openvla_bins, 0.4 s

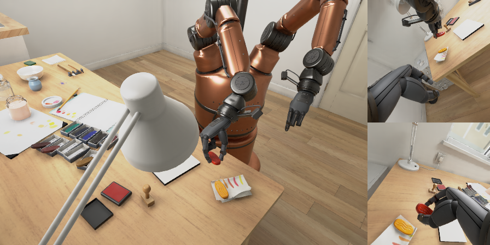R 87 100 690, 8 98 16, -96 12 -24, 12, tips 13 21 104, 13 55 105, 6 38 53, -8 36 47. L 337 10 795, -12 83 54, 48 -43 76, 9, tips 12 -24 105, 13 -55 106, 5 -36 62, -8 -34 55. Camera 594, 3 -81 -58

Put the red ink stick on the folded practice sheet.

186 159 134 134 116 118 0 128 128 128 128 128 128 128 128 128 128 128 128 128 128 128 128 128 128 28 128 128 128 128 128 128 128 128 128 128 128 128
